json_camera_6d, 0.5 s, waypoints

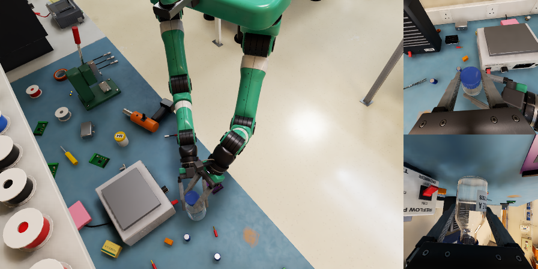R -23 253 975, 13 98 -15, 99 -14 0, 69. L -33 211 905, -51 76 40, -59 -65 48, 45. Base. Camera 1020, -8 -54 -84
{"right": {"position": [-0.023, 0.253, 0.975], "rotation": [0.023, 0.148, 0.989, 0.991, -0.136, -0.003], "gripper": 0.069}, "left": {"position": [-0.033, 0.211, 0.905], "rotation": [-0.623, -0.007, -0.783, -0.594, -0.648, 0.478], "gripper": 0.045}, "base": [0.000, 0.000, 0.000]}

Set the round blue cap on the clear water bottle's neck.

{"right": {"position": [-0.023, 0.253, 0.975], "rotation": [0.024, 0.145, 0.989, 0.991, -0.136, -0.004], "gripper": 0.059}, "left": {"position": [-0.030, 0.215, 0.913], "rotation": [-0.454, -0.073, -0.888, -0.734, -0.534, 0.420], "gripper": 0.036}, "base": [0.000, 0.000, 0.000]}
